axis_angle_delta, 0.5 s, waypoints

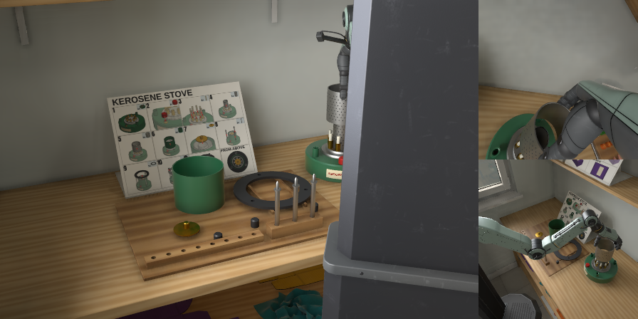R 785 159 267, 1 4 -100, 100 2 1, 105, tips 20 -9 148, 27 117 151, 5 115 150, -16 114 145. Base. Camera -787 89 721, 88 23 -41, 24 -97 -2

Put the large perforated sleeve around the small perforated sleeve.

position: 0.0 0.0 -7.7; rotation: 0.95 -0.32 0.01 0.4; gripper: 9.1; thumb: 0.1 2.6 0.3; index: -0.1 -1.1 0.3; middle: 0.1 -1.1 -0.1; ring: 0.0 0.0 0.0
base: 0.0 0.0 0.0
